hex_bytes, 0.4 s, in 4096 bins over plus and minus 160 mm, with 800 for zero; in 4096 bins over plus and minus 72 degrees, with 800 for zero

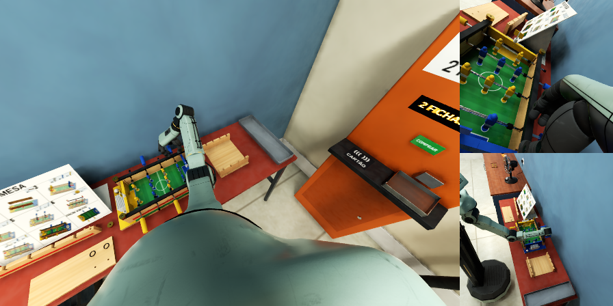R -323 701 527, 0 100 0, -95 0 -32, 38, tips 24 28 148, 30 85 150, 8 85 150, -13 49 79. Base. Head -23 54. Camera 815, 0 80 59, 100 0 0

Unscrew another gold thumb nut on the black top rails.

8817857FD8008008009827C07F78048008008008008008008008008007FD8007FF800800
